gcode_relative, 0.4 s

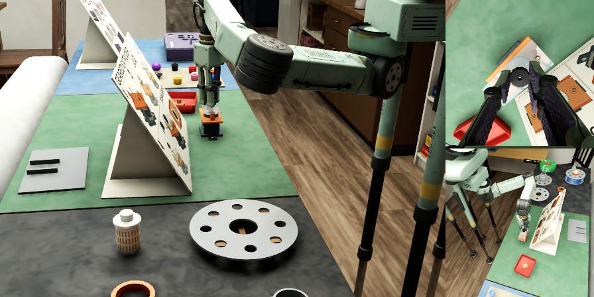R 598 -162 106, 0 0 -100, 69 73 0, 24. Base. Camera 707 1137 549, -10 -90 -41, -99 10 1

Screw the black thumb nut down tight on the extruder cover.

G91 G1 X0.2 Y-0.5 Z-0.1 A-0.1 B0.0 C14.0 S39.5
